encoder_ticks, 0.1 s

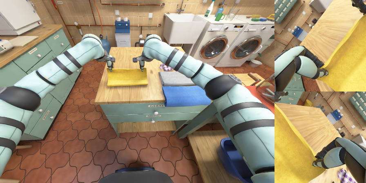R joints 92 36 -55 73 79 -89 71, 697 -62 894, 0 1 -100, 99 16 0, 0, tips 12 31 106, 17 42 105, 5 42 107. L joints 86 43 -48 78 80 -90 65, 696 125 897, 0 -1 -100, -99 17 0, 1, tips 12 -29 105, 16 -41 105, 3 -43 106. Torso joints 140. Base. Head -3 34. Camera 222 -4 1242, 64 -4 -77, -5 -100 1
3092,2461,1423,2882,2942,1040,2857,0,12,31,106,17,42,105,5,42,107,3024,2541,1502,2938,2958,1025,2786,1,12,-29,105,16,-41,105,3,-43,106,140,0,0,2048,2014,2439

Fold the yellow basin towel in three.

3104,2407,1420,2751,2955,1061,2788,0,14,53,98,16,27,99,4,34,102,3041,2492,1492,2822,2964,1036,2732,0,15,-50,98,16,-30,100,4,-36,102,140,0,0,2048,2014,2440
